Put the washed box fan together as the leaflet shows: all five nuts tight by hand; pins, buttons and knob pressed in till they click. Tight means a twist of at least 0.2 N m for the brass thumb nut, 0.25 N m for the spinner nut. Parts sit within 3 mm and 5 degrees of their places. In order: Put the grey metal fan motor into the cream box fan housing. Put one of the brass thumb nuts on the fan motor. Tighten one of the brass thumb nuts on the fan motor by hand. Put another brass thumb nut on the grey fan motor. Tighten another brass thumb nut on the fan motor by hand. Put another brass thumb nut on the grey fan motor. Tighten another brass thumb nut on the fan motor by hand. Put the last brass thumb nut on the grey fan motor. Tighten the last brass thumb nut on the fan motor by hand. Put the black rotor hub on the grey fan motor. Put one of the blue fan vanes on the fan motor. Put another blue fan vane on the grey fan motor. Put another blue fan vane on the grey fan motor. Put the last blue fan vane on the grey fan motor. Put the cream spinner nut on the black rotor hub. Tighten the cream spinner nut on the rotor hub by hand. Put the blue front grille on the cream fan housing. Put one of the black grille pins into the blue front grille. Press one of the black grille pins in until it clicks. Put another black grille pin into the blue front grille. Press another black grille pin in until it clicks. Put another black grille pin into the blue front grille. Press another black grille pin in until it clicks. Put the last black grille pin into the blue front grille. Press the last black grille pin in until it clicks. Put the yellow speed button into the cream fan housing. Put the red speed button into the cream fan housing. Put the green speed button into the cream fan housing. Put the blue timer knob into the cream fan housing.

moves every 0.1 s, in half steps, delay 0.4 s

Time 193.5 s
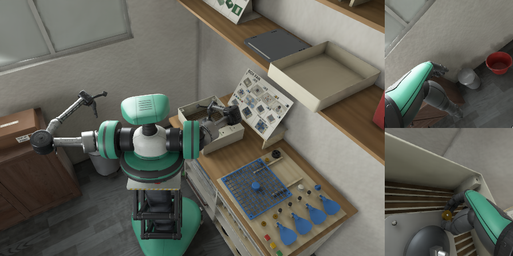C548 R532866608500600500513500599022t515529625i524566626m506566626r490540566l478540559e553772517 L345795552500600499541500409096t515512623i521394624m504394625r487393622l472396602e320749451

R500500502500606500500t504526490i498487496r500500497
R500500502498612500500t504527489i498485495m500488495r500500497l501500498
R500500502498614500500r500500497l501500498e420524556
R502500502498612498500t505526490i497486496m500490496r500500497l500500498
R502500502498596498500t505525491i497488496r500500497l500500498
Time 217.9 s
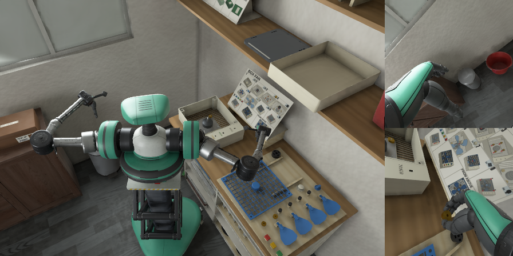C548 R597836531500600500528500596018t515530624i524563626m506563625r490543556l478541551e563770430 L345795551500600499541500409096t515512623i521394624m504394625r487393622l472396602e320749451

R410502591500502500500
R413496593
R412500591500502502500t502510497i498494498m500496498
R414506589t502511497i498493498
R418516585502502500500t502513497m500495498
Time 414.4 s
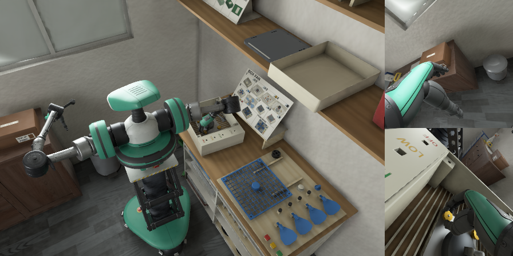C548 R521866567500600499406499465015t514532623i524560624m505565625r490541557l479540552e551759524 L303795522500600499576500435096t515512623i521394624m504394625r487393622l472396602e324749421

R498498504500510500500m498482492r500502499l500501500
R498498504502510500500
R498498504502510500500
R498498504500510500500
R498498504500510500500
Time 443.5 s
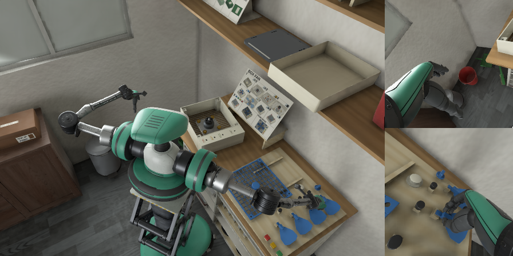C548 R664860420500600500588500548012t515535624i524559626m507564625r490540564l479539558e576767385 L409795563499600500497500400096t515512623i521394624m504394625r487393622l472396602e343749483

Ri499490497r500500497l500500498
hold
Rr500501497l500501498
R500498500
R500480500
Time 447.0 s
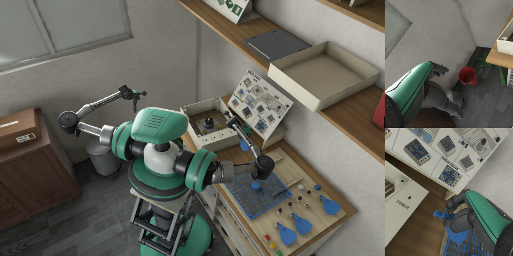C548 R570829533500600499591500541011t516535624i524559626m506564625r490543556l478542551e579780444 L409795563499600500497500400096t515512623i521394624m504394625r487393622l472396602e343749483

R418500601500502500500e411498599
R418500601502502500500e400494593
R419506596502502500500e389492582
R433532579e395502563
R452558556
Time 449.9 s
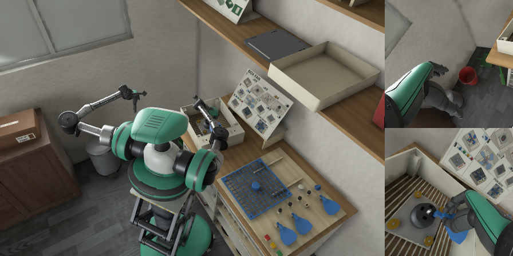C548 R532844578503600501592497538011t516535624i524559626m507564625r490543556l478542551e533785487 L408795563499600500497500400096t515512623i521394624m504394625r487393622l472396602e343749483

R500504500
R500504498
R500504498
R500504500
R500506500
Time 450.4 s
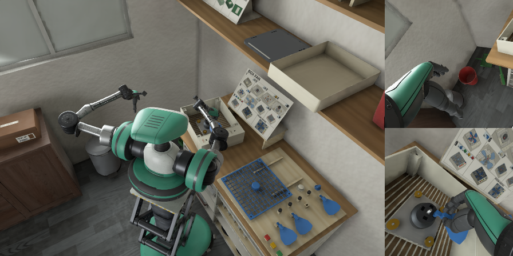C548 R532845578503600501592497538011t516535624i524559626m507564625r490543556l478542551e533785487 L408795563499600500497500400096t515512623i521394624m504394625r487393622l472396602e343749483

R500510500
R500510500
R500510500
R500510500
R500510498
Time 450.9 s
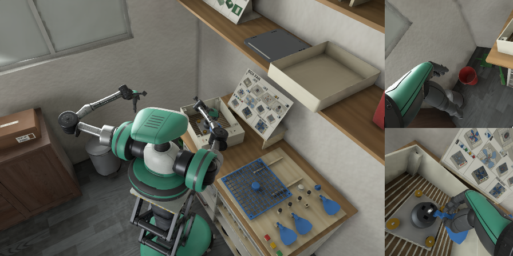C548 R532847578503600500593497538011t515535624i524559626m507564625r490543556l478542551e532786487 L408795563499600500497500400096t515512623i521394624m504394625r487393622l472396602e343749483

R500508498
R500508500
R500506500i497488496
hold
R500502500
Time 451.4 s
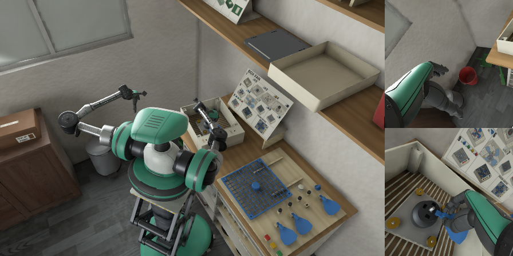C548 R532850578503600501592497538011t515535624i524559626m507564625r490543556l478542551e531787487 L408795563499600500497500400096t515512623i521394624m504394625r487393622l472396602e343749483

hold
R500500500
hold
hold
hold
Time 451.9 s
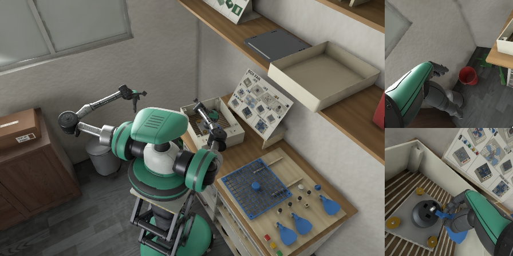C548 R532850578503600501592497538011t515535624i523558626m506564625r490543556l478542551e531787487 L408795563499600500497500400096t515512623i521394624m504394625r487393622l472396602e343749483

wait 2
Rt503515495i498490496
R502500498t501507498i499495498m500497499
Rt500499500i501500500m500501500
Ri500501500
R500498500t500499500i500502500m500502500
Rt500498500i499502500m500503500
Rt500497500i500503500m500504500
Rt500495500i500506500r500500503l500499503
R500500500m500501500r500500504
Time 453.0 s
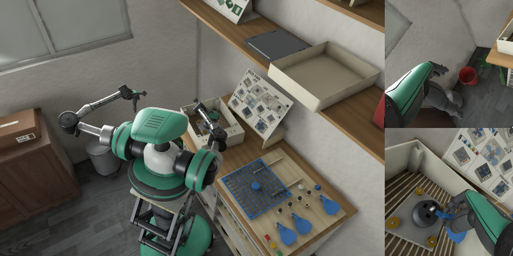C548 R532850578503600501592497538015t515533624i523561626m507566625r490543556l478542551e531787487 L408795563499600500497500400096t515512623i521394624m504394625r487393622l472396602e343749483

Ri500503500m500498500r500499503l501497504
Rr500498506l501498503
Rl501499503
R500498500r500500502
Rr500500502l501500502
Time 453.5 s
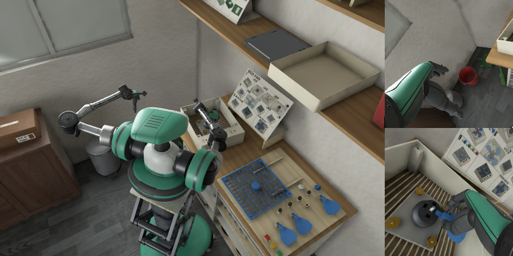C548 R532850578503600501592497538024t515528624i523567626m507568625r490542560l478539555e531787487 L408795563499600500497500400096t515512623i521394624m504394625r487393622l472396602e343749483

hold
hold
Rr500499501l500501501
hold
hold
R498500500
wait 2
R500496500
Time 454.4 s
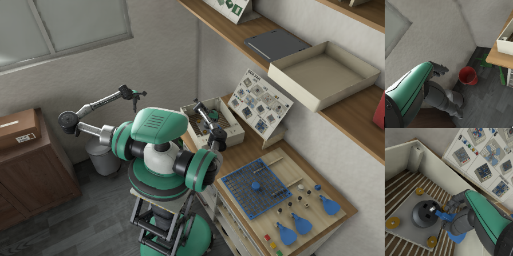C548 R532850578503600501592497538024t515528624i523567626m507567625r490540566l479539559e531787487 L408795563499600500497500400096t515512623i521394624m504394625r487393622l472396602e343749483

R500478498
R502456498
R502432498500498500500
R505418493500494500500t500498500i501501499m500501500
R517430472500480500500
R530454448500464498500i500501500e610490446
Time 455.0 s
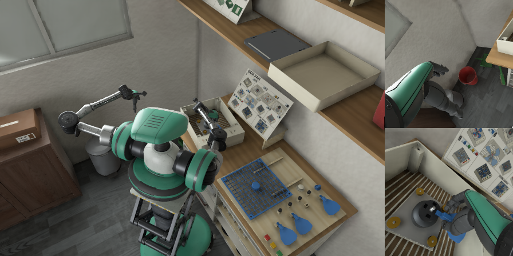C548 R532847578503600501592497538024t515528624i523567626m507567625r490540566l479539560e533786487 L408795563499600500497500400096t515512623i521394624m504394625r487393622l472396602e343749483

R544472428500452500500t500498500i500502500m500502500e625494420
R554486411498440500500e630498392
R558496398498430500500t500497500i500503500m500503500e623498366
R557502392498426500500e605492354
R554500399500430500500t500497500i500503500m500503500e581484353
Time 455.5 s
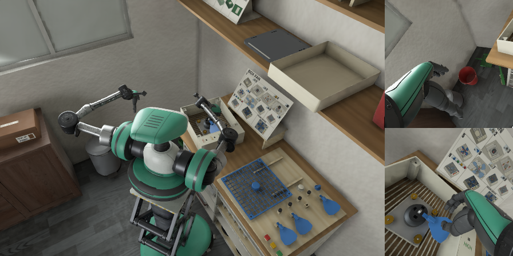C548 R536831571504600502584495555027t515526624i524568625m507568625r490540566l479539560e555782476 L408795563500600499497499400096t515512623i521394624m504394625r487393622l472396602e343749483

R549502407500436500500
R541500424498448500500
R532502446498462502500
R518502468500476502500
R508502485500488502500
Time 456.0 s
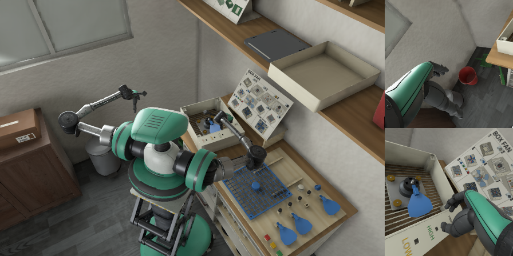C548 R552830542503600504531496595035t514522624i524572625m507572625r490540566l479539560e581779440 L409794563499600500497500400096t515512623i521394624m504394625r487393622l472396602e343749483

hold
hold
hold
B499498498
B497493490
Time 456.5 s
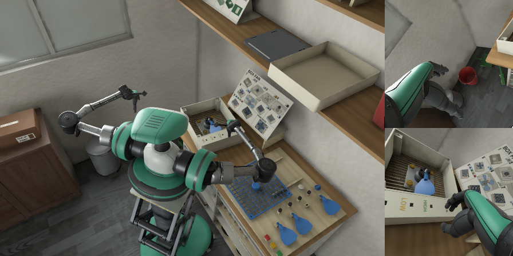C548 R557830534501600504511496599036t514521624i524573625m507573625r490540566l479539560e584777429 L408795563499600500497500400096t515512623i521394624m504394625r487393622l472396602e343749483

B493484478
B489475466
B485468456
B482463447
R502498496500500500500 B480459442
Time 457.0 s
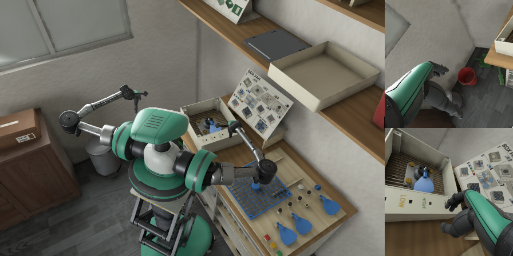C548 R564830526502600503516497599036t514521624i524573625m507573625r490540566l479539560e586777422 L417795562500600499493499400096t515512623i521394624m504394625r487393622l472396602e346749484

B480457439
B480457439
B480458442
B482462447
B485468455
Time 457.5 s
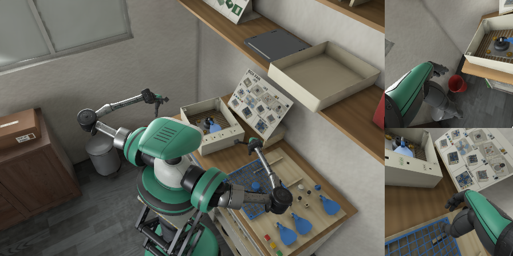C548 R591830488502600503534497594036t514521624i524573625m507573625r490540566l479539560e593777379 L453795550499600500475499403096t515512623i521394624m504394625r487393622l472396602e371749487

B489475465
B493483477
B497493489
hold
hold
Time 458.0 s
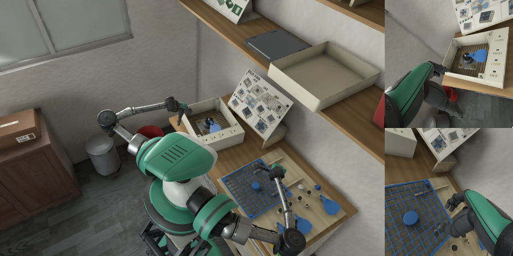C548 R611830444502600503551496586036t514521624i524573625m507573625r490540566l479539560e593777339 L487794530499600500457500410096t515512623i521394624m504394625r487393622l472396602e393749485

hold
hold
hold
hold
hold
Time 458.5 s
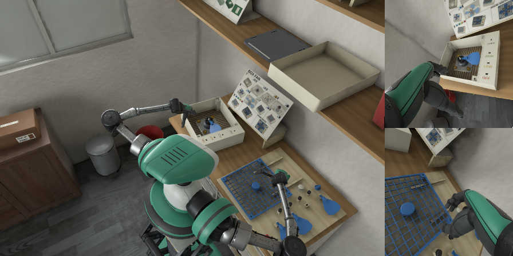C548 R612830443503600502552497585036t514521624i524573625m507573625r490540566l479539560e592777335 L489795531499600500456499410096t515512623i521394624m504394625r487393622l472396602e396749485

hold
hold
R501498478500488500500
R504498453498472500500
R507498427498454500500
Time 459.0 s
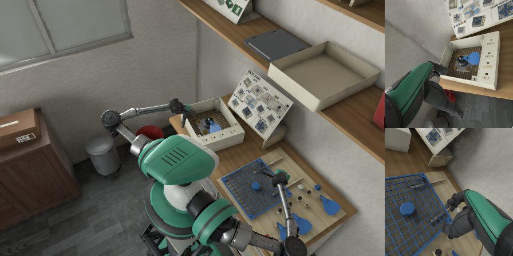C548 R612830442503600502552497585036t514521624i524573625m507573625r490540566l479539560e592777335 L489795530499600500456500410096t515512623i521394624m504394625r487393622l472396602e396749485

R507496406498442502500
R507494394498436502500
R509496392498432502500
R511502392498430502500
R509512392498430502500
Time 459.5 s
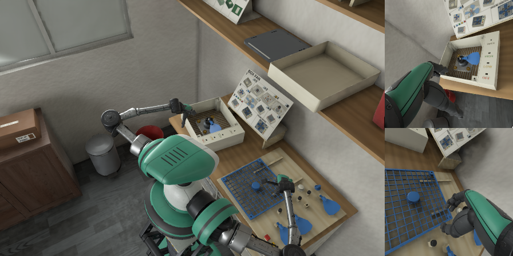C548 R613830425501600501518498598036t514521624i524573625m507573625r490540566l479539560e587773322 L489795530499600500456500410096t515512623i521394624m504394625r487393622l472396602e396749485

R507536406498440502500
R505562427498452502500
R504578453498468500500
R503582475498484500500
R501570490
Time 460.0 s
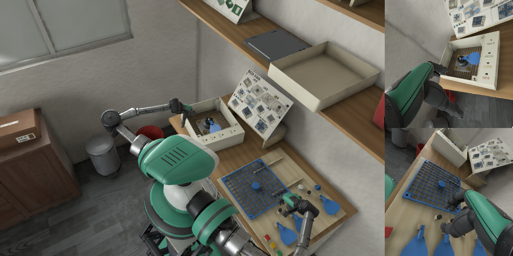C548 R615833400501600501465499594036t514521624i524573625m507573625r490540566l479539560e580770311 L489795530499600500456500410096t515512623i521394624m504394625r487393622l472396602e395749485

R500552498500498500500
R500528500
hold
R500500500
hold
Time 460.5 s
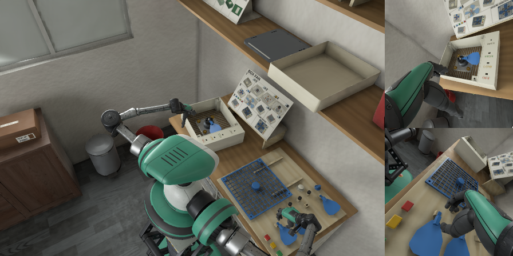C548 R616851393500600500451500587036t514521624i524573625m507573625r490540566l479539560e582775314 L489795530499600500456500410096t515512623i521394624m504394625r487393622l472396602e396749485

R500500500
R502514498
R503530496500502500500
R502538496
R500538498e507506511
R500524500
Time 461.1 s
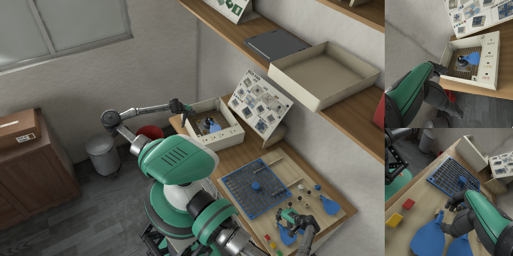C548 R616855393500600500451500587036t514521624i524573625m507573625r490540566l479539560e582776315 L489795530499600500456500410096t515512623i521394624m504394625r487393622l472396602e396749485

hold
hold
hold
R500500500t501505500i500497500m500496500
Ri500496500m500495500
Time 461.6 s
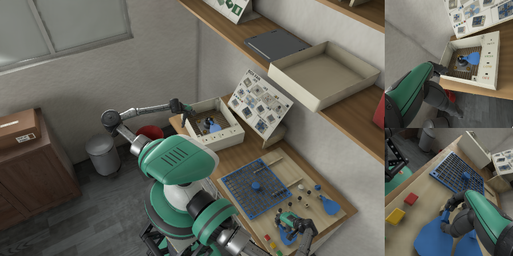C548 R617861392500600500451500587036t514521624i524573625m507573625r490540566l479539560e583777316 L489795530499600500456500410096t515512623i521394624m504394625r487393622l472396602e396749485

Rt500505500i500496500m500495500
Rt500504500i500496500m500495500
Ri500496500m500495500
Rt500498500i500496500m499500500
Rt500501500i500501500m500499499
Rt501507498i499499499m500496498r500500499
